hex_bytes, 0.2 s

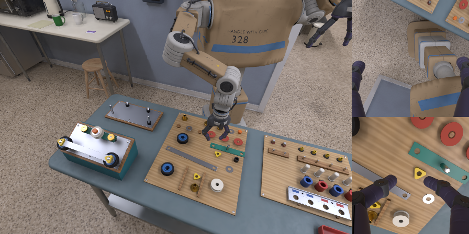R 174 665 529, 0 100 1, 100 0 10, 37, tips 0 -27 146, 0 27 147. L 575 312 702, 0 100 0, -99 0 -12, 126, tips 0 75 146, 0 -74 147. Base. Camera 1653, 0 71 70, 100 0 0

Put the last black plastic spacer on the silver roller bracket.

70397E845809803728B498008008008008008007FF7F8800800800800000800800800800800800800800800
